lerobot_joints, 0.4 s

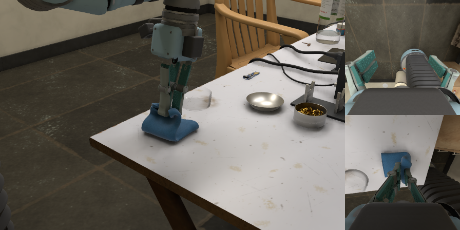R joints 37 21 53 13 -104 75, 412 -382 56, -21 -2 -98, -98 -4 21, 8. L joints 67 0 46 0 -113 0, 552 212 250, 0 0 -100, 0 -100 0, 120. Torso joints 332. Camera -106 -857 395, 66 59 -45, 67 -74 0
{"right_j1.pos": 37.4, "right_j2.pos": 21.2, "right_j3.pos": 52.9, "right_j4.pos": 13.0, "right_j5.pos": -103.9, "right_j6.pos": 74.6, "right_grip.pos": 7, "left_j1.pos": 67.3, "left_j2.pos": 0.0, "left_j3.pos": 45.8, "left_j4.pos": 0.0, "left_j5.pos": -113.1, "left_j6.pos": 0.0, "left_grip.pos": 100, "t1.pos": 331.6}

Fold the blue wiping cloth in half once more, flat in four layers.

{"right_j1.pos": 31.1, "right_j2.pos": 22.3, "right_j3.pos": 59.3, "right_j4.pos": 17.6, "right_j5.pos": -95.9, "right_j6.pos": 76.4, "right_grip.pos": 4, "left_j1.pos": 67.4, "left_j2.pos": 0.0, "left_j3.pos": 45.6, "left_j4.pos": 0.0, "left_j5.pos": -113.0, "left_j6.pos": -0.1, "left_grip.pos": 100, "t1.pos": 331.6}
